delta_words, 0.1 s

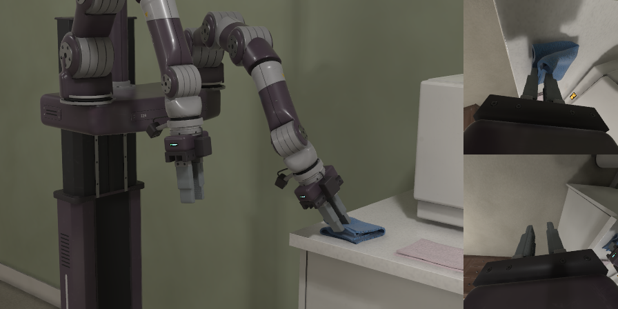R -74 389 1455, 10 99 -9, 46 3 88, 26. L 242 487 1599, 53 84 9, 65 -47 60, 16. Camera 1434, 0 21 98, 100 -1 0

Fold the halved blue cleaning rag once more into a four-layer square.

R right 0 L left 2 up 4 near 2 tipaway 0
